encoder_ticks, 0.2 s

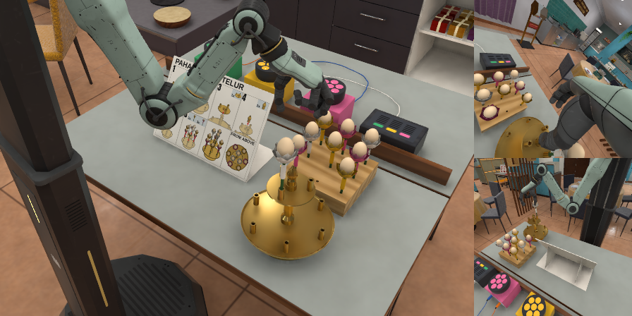R joints 55 18 127 1 -108 -2, 389 -409 406, -1 0 -100, 60 -80 0, 70, tips 19 11 148, 31 101 150, 8 101 150, -13 49 80. Torso joints 837. Base. Camera -371 -978 1060, 52 54 -66, 72 -69 0
2678,2257,3491,2058,814,2029,70,19,11,148,31,101,150,8,101,150,-13,49,80,837,0,0,2048

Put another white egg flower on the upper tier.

2619,2249,3473,2048,845,2049,70,19,11,148,31,101,150,8,100,150,-13,49,79,837,0,0,2048
